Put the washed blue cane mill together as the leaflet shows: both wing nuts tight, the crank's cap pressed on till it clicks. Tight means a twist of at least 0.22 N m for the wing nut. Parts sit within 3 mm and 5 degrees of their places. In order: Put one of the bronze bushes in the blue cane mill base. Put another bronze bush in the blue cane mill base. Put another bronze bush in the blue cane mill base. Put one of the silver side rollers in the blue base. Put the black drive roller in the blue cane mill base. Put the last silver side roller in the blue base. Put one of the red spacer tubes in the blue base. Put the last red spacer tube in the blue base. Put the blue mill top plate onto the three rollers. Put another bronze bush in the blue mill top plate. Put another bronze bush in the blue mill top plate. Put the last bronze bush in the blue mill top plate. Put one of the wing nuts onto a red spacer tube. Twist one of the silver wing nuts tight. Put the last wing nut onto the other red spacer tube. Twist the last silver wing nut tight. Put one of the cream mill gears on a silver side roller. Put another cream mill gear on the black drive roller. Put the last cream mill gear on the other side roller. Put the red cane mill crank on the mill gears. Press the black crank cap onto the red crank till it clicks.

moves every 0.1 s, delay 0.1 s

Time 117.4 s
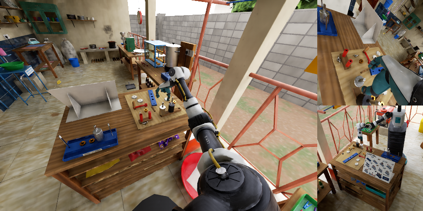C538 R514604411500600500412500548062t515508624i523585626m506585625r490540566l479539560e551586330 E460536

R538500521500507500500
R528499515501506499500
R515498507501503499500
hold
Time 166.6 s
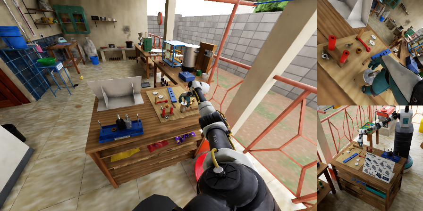C538 R557629426500600500443500582058t515510625i524583626m506583626r490541566l479539559e562583328 E460536

Rt500504500i500495500m500495500
Ri500495500m500495500
Rt500504500i500495500m500494500
Rt500504500i500495500m501494500
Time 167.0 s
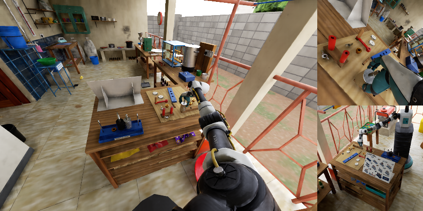C538 R557629426500600500443500582048t515515625i524577626m506577626r490541566l479539559e562583328 E460536

Rt500500499i500494500m501494500
Rt500507499i499496500m500496499r500500499
R500498497t501520496i499491498m499491497r500500497l500500498
Rt503533491i498486496m499486494
Rt503535490i498484496m500485494r500500497l501500497
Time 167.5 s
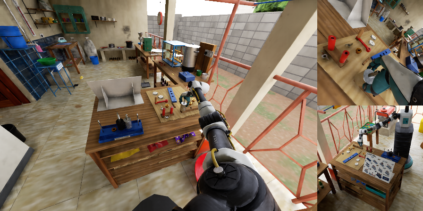C538 R557629426500600500443500582043t515516624i524574626m506574626r490541565l479539558e562583328 E460536

Rt503536490i498482496m500483494r500500497
Rt502535490r500500497l501501498
Rr500500497l500500498
Rr500500497l500500498
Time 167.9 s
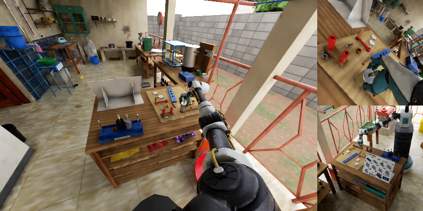C538 R557629426500600500443500582042t516517624i524574626m506573625r490541561l479540556e561583328 E460536

hold
Rr500501497l500501498
R500494497
R500488497
R500482497r499501498l500501498
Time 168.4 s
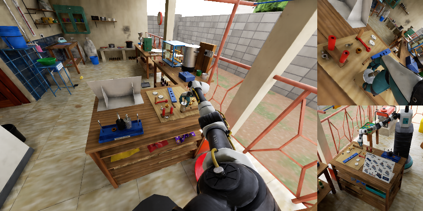C538 R557629426500600500443500582042t515518624i524574626m506574625r490541558l479540553e561583328 E460536

R500476497
R496472495
R488467491501499500500
R477465486500498500500
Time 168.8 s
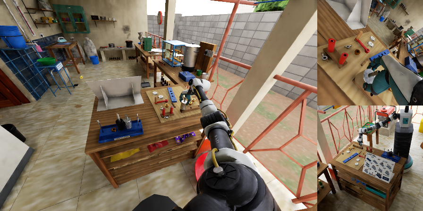C538 R557624425500600500443500582042t514518624i524574626m506574625r490542556l478541551e563582327 E460536

R467464481500497500500
R459464478500496501500
R455464477500496501500
R454465476500496500500t505535489i497482495m500482494r500501500
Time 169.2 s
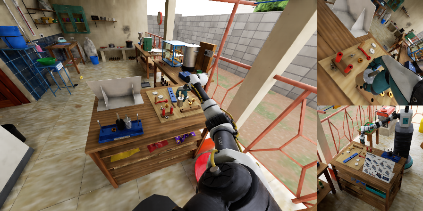C538 R545612420500600500440500580042t514518624i524573626m506574625r490542556l478541551e569583324 E460536

R453467476500497500500
R452470476500497500500
R451472476500497500500
R450475475500497501500
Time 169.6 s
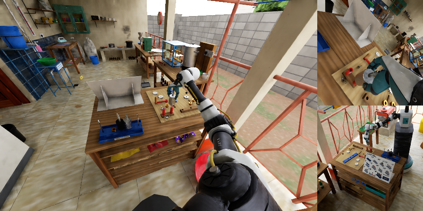C538 R527601412501600500437500577042t516517624i524574626m506573626r490543556l478541551e566585324 E460536

R449477475500497501500
R449479475500497500500
R448480475
R448482475500498500500
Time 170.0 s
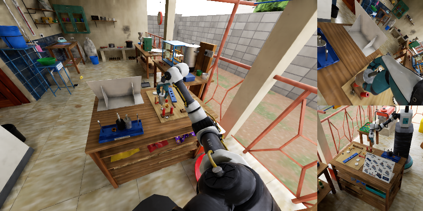C538 R507594403500600500434500575042t516517624i524574626m506573626r490543556l478541551e553591327 E460536

R448483475500498500500
R448484475500498500500
R447485475500498500500
R447487475500498500500
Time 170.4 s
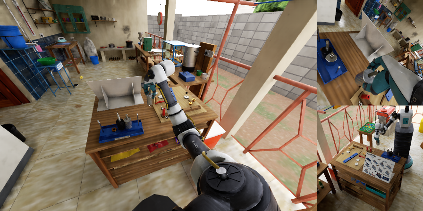C538 R487589394500600500432500573042t516517624i524574626m506573626r490543556l478541551e530597327 E460536

R447488475500498500500
R447488475
R448488475500498500500
R448488475
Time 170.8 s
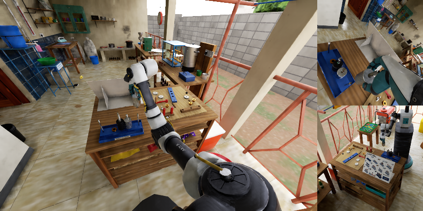C538 R466586385500600500430500572042t516517624i524574626m506573626r490543556l478541551e505597321 E460536

R447488475500498500500
R448489475
R450489476501498500500t502535489
R457492479
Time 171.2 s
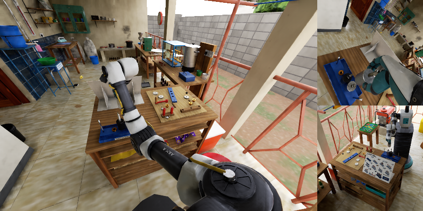C538 R445584376500600499429501570042t516517624i524574626m506573626r490543556l478541551e486593312 E460536

R467496483501498500500
R477508488
R485523491500499500500
R491538494
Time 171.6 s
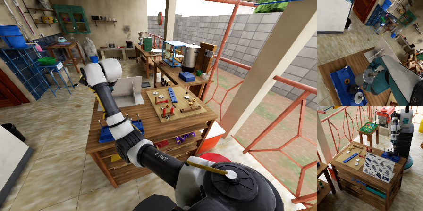C538 R431584370500600501427500568042t516517624i524574626m506573626r490543556l478541551e476591305 E460536

R494547495
R496549496
R498549497
R499544497
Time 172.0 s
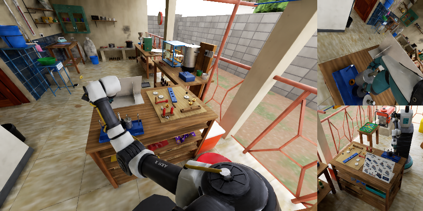C538 R428603368501600500427501568042t515517624i524574626m506574626r490543556l478541551e478601297 E460536

R500534498
R500520498
R500506498
hold
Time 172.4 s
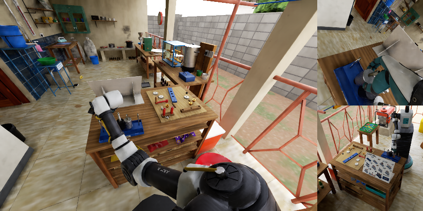C538 R428620368501600500427500568042t515517624i524573626m506574626r490543556l478541551e482608293 E460536

hold
hold
hold
R500494500
hold
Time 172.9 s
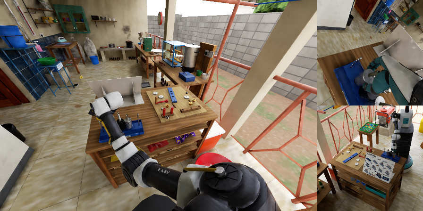C538 R428620368501600500427500568042t515517624i524573626m506574626r490543556l478541551e482608293 E460536

hold
hold
R501498500
R501502501
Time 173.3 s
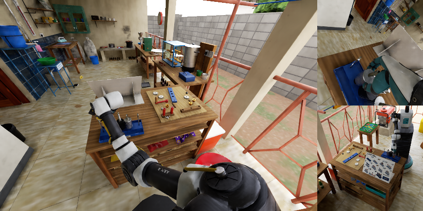C538 R428620369501600500427500568042t515517624i524573626m506574626r490543556l478541551e482608293 E460536

R501505500500501500500
R501504499
R500505498
R500505498
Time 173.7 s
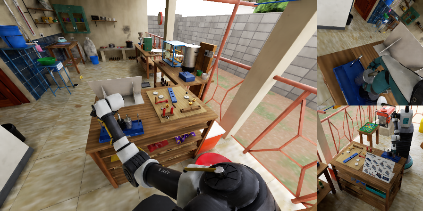C538 R428624369501600500427500569042t515517624i524573626m506574626r490543556l478541551e484609293 E460536

R500506498
R500504499
R500501499
hold
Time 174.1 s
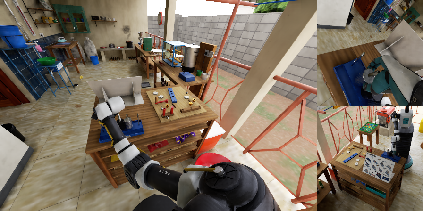C538 R428628369501600500427501569042t515517624i524573626m506574626r490543556l478541551e484610292 E460536

hold
R500498498t502527494i499486497m499486496
Rt500509499i500495499m500495499
Rt500499500i500501500m500501500
Rt500497500i499504500m501503500
